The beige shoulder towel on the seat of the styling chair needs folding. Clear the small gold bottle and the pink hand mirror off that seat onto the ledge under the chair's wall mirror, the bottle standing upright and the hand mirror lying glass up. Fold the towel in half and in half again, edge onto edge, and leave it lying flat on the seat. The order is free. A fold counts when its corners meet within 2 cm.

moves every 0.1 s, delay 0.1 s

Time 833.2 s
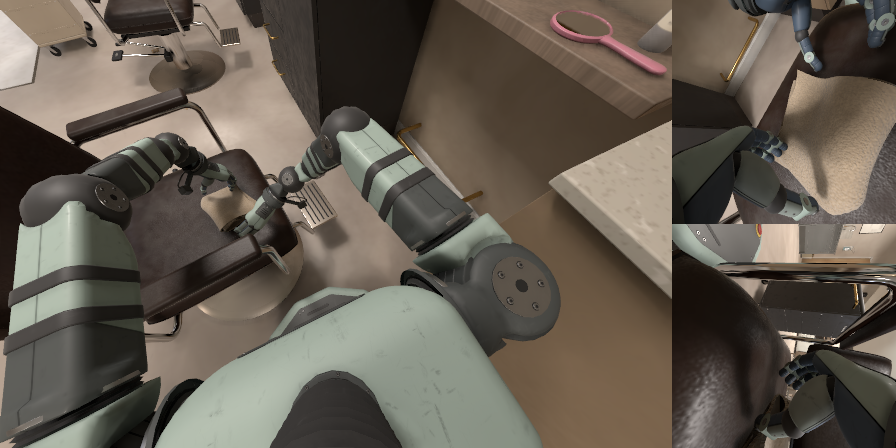C564 R437652327431571510471486405053t512507604i518572605m503573605r489573602e507568328 L409648356458591492422460452066t513500605i518422605m504422606r489421602e423561288

Li500498499
hold
R498499501
R495499503
R494500504
R496500505 L500501499i500498500
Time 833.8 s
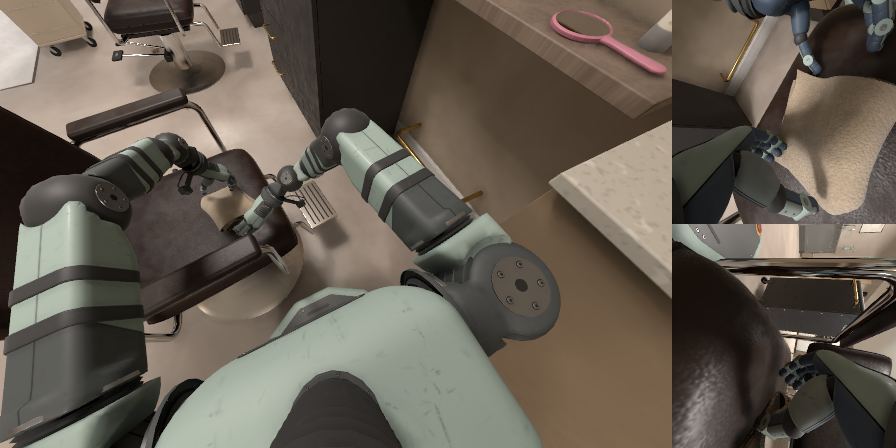C564 R435652328431571510471486405053t512507604i518572605m503573605r489573602e507570328 L409648356458591492422460452066t513500605i518422605m504422606r489421602e423561288

R497500506
R498499506
R498499505
R498499505
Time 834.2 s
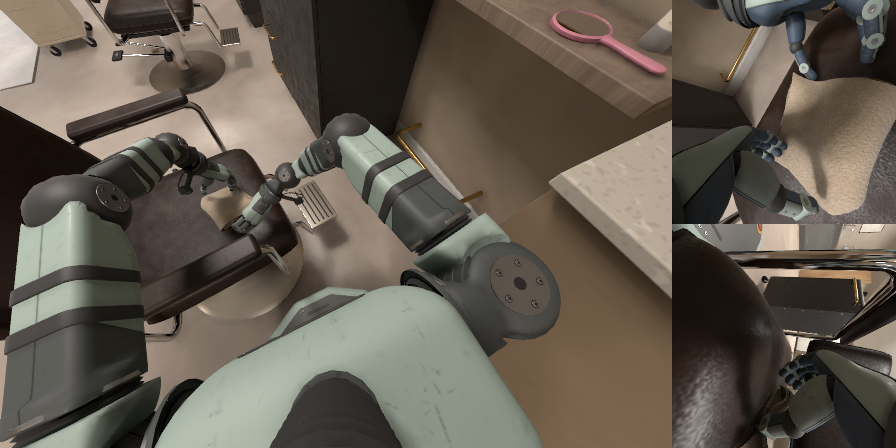C564 R434652331431571510471486405053t512507604i518572605m503573605r489573602e508572328 L409648356458591492422460452066t513500605i518422605m504422606r489421602e423561288

R498500504
Li500497500
R500499500
hold
